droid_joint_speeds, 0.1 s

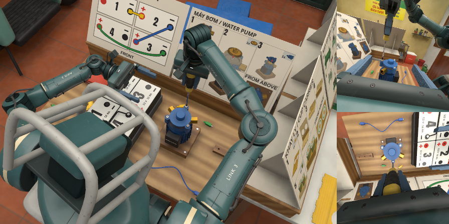R joints 107 11 -91 70 -75 98 53, 509 -22 317, -1 0 -100, -12 99 0, 29. L joints 39 50 -43 92 -32 63 -86, 466 128 244, 0 -100 0, -100 0 0, 110. Torso joints 353. Base. Camera -98 -231 1163, 48 22 -85, 47 -88 3

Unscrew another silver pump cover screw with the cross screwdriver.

[0.00, 0.00, 0.00, 0.00, 0.00, 0.00, 0.00, 1.00, 0.00, 0.00, 0.00, 0.00, 0.00, 0.00, 0.00, 0.00, 0.000, 0.000, 0.000, 0.00]
